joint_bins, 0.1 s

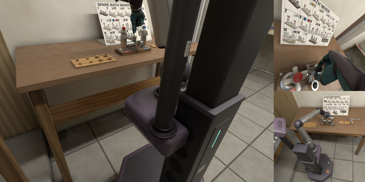R joints -44 20 -67 95 2 43 28, 543 -138 972, 0 0 -100, 71 -71 0, 12, tips 16 28 124, 15 64 125, 6 45 63, -10 43 57, -22 41 51. Torso joints 512. Base. Camera -275 412 1151, 68 -50 -53, -56 -83 5

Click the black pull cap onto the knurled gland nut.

127 127 127 127 127 130 128 60 128 129 128 129 127 128 128 127 128 128 127 128 128 128 128 128 128 128 128
